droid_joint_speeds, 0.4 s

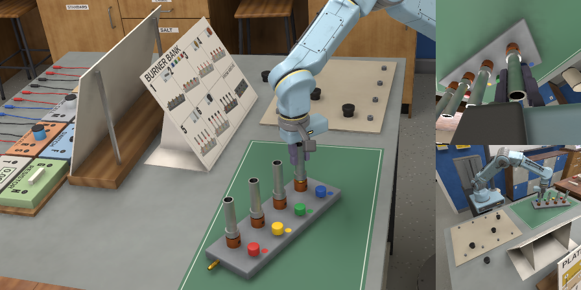R joints -22 49 36 78 -50 74 88, 509 405 113, 0 0 -100, -72 -69 0, 21. Torso joints 517. Base. Camera 257 1522 860, 31 -80 -52, -95 -30 -11

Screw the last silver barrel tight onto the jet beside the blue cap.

[-0.02, -0.03, -0.08, 0.01, 0.07, -0.03, 0.69, 0.83, -0.001, 0.000, 0.000, 0.000]
